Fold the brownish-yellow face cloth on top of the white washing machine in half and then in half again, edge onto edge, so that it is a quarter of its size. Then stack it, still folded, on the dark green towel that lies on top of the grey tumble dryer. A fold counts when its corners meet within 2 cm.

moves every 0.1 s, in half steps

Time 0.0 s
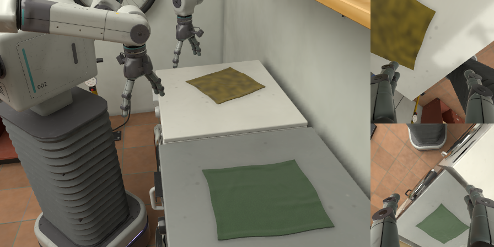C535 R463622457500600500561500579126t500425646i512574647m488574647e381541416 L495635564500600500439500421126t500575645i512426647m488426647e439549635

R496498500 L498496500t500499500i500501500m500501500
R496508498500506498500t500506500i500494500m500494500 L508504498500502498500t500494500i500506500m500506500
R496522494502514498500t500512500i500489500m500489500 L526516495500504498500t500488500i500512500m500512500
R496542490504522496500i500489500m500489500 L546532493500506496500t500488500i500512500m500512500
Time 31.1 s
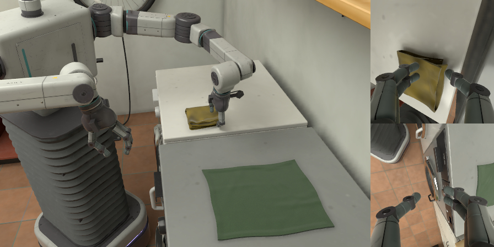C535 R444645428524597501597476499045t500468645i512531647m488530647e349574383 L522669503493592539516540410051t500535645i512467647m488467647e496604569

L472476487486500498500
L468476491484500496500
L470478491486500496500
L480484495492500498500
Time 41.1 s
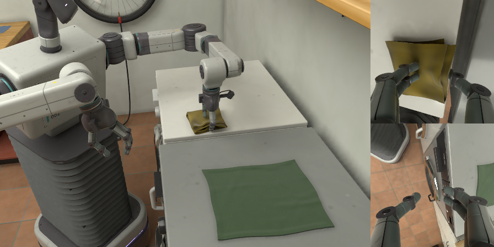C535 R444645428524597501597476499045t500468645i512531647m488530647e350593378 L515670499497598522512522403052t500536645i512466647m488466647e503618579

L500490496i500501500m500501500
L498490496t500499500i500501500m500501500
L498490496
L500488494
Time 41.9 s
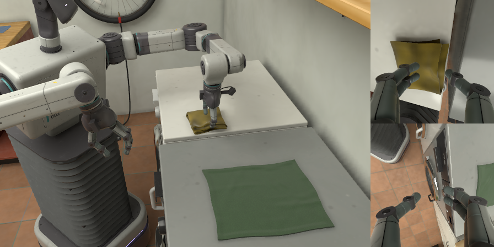C535 R444645428524597501597476499045t500468645i512531647m488530647e350593378 L516665496496597524513524404051t500535645i512467647m488467647e504615575

L496476492512492502500
L496490498
hold
hold
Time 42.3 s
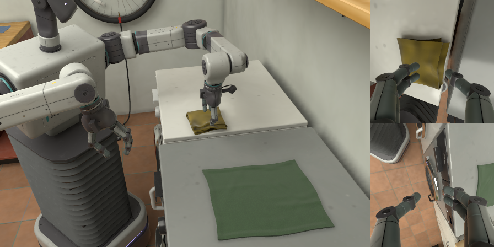C535 R444645428524597501597476499045t500468645i512531647m488530647e350592378 L516662495494596529517530406050t500535645i512467647m488467647e504612571

hold
hold
L496514498504496500500e502496486
L496530496508492502500e503494476
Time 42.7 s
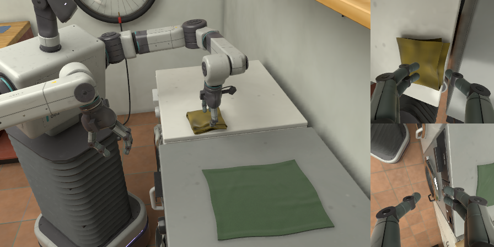C535 R444645428524597501597476499045t500468645i512531647m488530647e350592378 L515664495494595531518531407050t500535645i512467647m488467647e504611570

L496538496510492502500e503490472
L496536498508492502500e503490472
L494528502506494502500e501496482
L494520508e502506490
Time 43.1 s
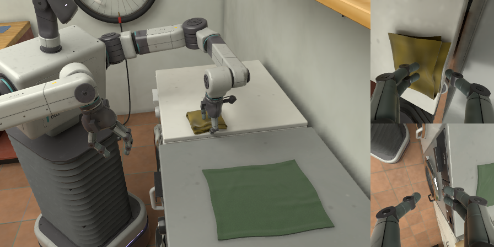C535 R444645428524597501597476499045t500468645i512531647m488530647e351593378 L515671494491593536522537410050t500535645i512467647m488467647e505610567

L494510514502500500500e500506502
L495504518e500506506
L493500518e498502512
L493502520498500500500
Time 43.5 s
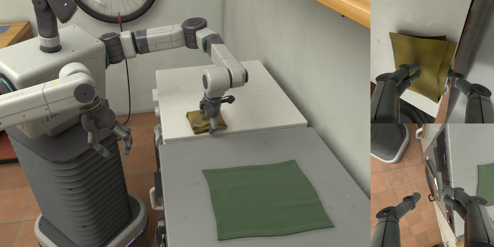C535 R444645428524597501597476499045t500468645i512531647m488530647e350592378 L514672497491593535522536409053t500537645i512467647m488467647e504610569

L495506520496500498500t500498501
L495510520494500498500t500495501
L495512518492500498500t500493500
L495514518492500498500t500491500
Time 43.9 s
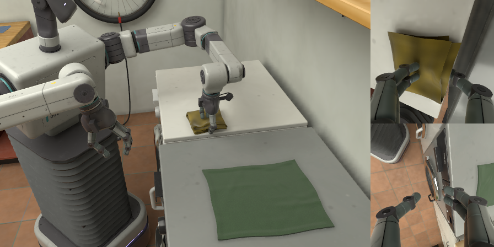C535 R444645428524597501597476499045t500468645i512531647m488530647e350592378 L514672498493596528523528407056t500540646i512467647m488467647e504610575

Lt500494499i500503499m500503499
L496512514502500502500t500484497i500511498m500511498
Lt500473494i500518496m500518496
Lt500467491i500521494m500521494
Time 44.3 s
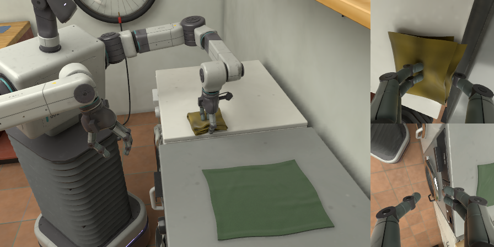C535 R444645428524597502597476499045t500468645i512531647m488530647e350592378 L514673498494597524523525406043t500539645i512479644m488479644e503611578

Lt500470493i500514496m500514496
Lt500477496i500505500m500505500
L495506518t500482498i500497503m500497503
Lt500486498i500494503m500494503
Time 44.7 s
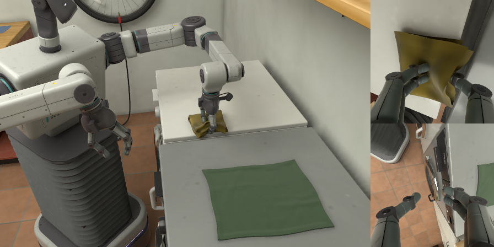C535 R444645428524597502597476499045t500468645i512531647m488530647e350592378 L514673498494597525523525406035t500538645i512486643m488486643e503611578

R498496504 Lt500487499i500493503m500494503
Lt500488499i500494502m500494502
Lt500489499i500495501m500495501
L496510514t500489499i500496501m500496501
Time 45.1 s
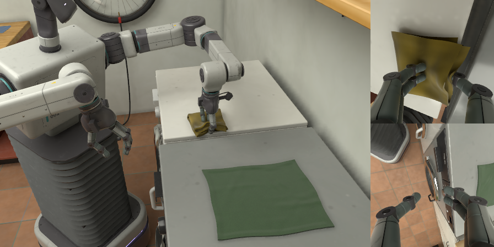C535 R444645428524597501597476499045t500468645i512531647m488530647e350592378 L514672499494597525523525406043t500540646i512480645m488480645e503611578

L496510514t500490500m500496501
Li500497501
Lt500490500
Lt500490499m500498500
Li500498500
Lt500484498i500503499m500503499
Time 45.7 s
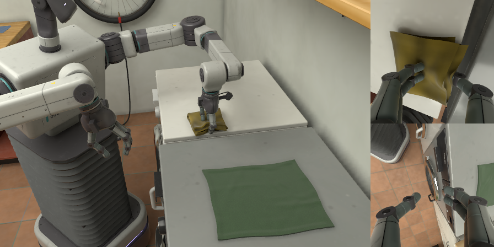C535 R444645428524597501597476499045t500468645i512531647m488530647e350592378 L514672499494597525523525406047t500541645i512477646m488477646e503611578

Lt500473494i500512496m500512496
Lt500461489i500520493m500520493
Lt500458486i500521492m500521492
Li500514495m500514495
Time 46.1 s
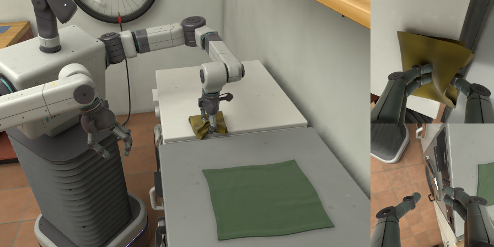C535 R444646427524597502597476499045t500468645i512531647m488530647e350592378 L514673497494597524522525406022t500534645i512495640m488495640e503611577

Lt500461486
Lt500462486i500504499m500505499
Li500504499
hold
Lt500461485m500503499
